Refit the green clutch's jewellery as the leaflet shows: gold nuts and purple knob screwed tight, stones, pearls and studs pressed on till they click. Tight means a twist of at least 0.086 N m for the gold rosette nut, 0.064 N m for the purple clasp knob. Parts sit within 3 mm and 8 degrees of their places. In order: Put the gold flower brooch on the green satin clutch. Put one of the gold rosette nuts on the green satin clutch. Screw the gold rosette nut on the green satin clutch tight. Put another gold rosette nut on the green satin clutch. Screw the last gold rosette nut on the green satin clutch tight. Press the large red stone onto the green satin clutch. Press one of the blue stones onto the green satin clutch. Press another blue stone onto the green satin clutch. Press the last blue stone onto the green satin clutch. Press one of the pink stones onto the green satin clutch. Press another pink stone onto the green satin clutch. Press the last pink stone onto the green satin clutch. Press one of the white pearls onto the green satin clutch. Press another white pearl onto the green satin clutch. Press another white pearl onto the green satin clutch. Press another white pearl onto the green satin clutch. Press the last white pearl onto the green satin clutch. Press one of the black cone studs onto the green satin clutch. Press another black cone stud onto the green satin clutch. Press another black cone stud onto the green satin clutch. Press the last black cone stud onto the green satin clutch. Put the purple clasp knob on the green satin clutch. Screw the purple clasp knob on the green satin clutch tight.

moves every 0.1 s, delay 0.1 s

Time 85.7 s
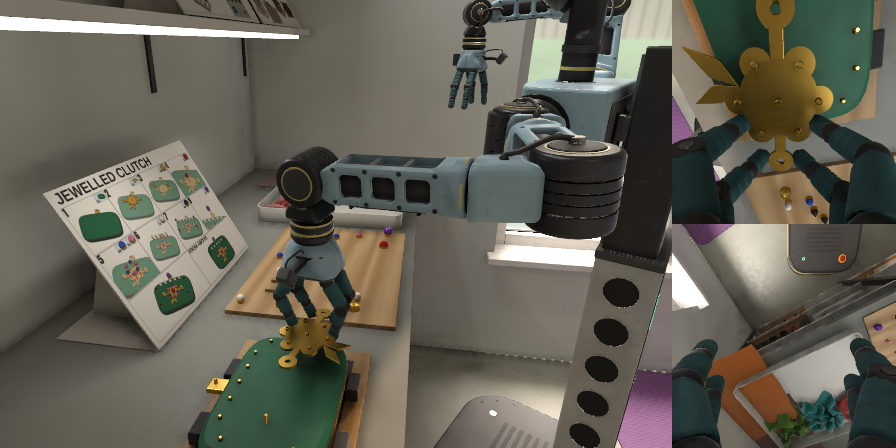C522 R588540577500600499438499422112t519434631i519566631m481566631r481434631e664484566 L491598397502600505408500538047t519528631i519464632m481479632r481516632e561538368

L492500474499490500500e499502501
L493500477499491500500
L494500479499492501500
L496500482499493501500
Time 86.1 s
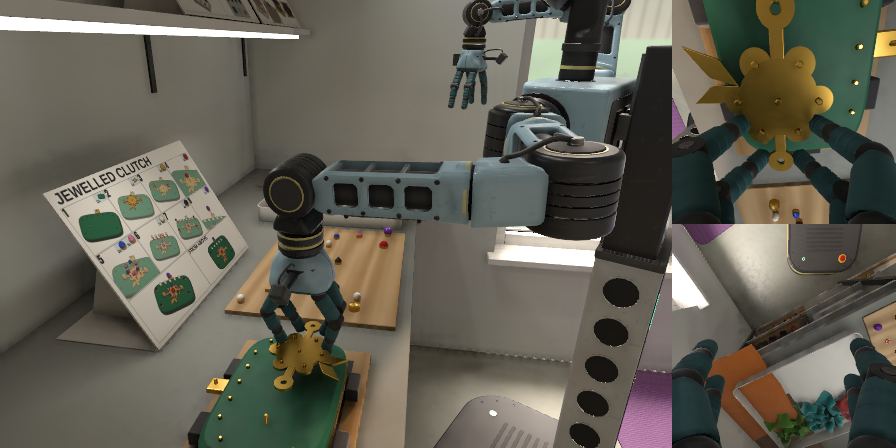C522 R588540577500600499438499422112t519434631i519566631m481566631r481434631e664483566 L488599388502600505404501527047t519528631i519464632m481479632r481516632e561539368

L498499485499494501500
L499499488500495500500
L499499491500496500500
L499499494
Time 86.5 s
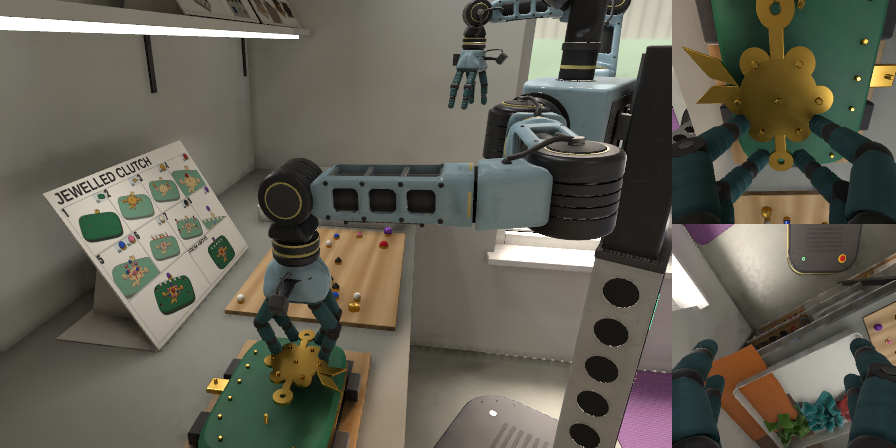C522 R588540577500600499438499422112t519434631i519566631m481566631r481434631e664483566 L487599383501600505402500521047t519528631i519464632m481479632r481516632e561538368

hold
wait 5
L502499501
hold
hold
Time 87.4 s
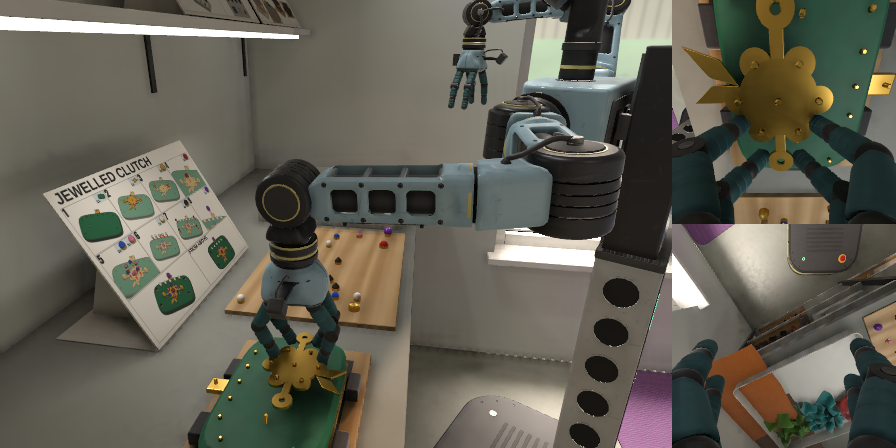C522 R588540577500600499438499422112t519434631i519566631m481566631r481434631e664483566 L486599382501600505402500519047t519528631i519464632m481479632r481516632e561538368

hold
L500499500
L498499500499500500500
L497499500
L495500500
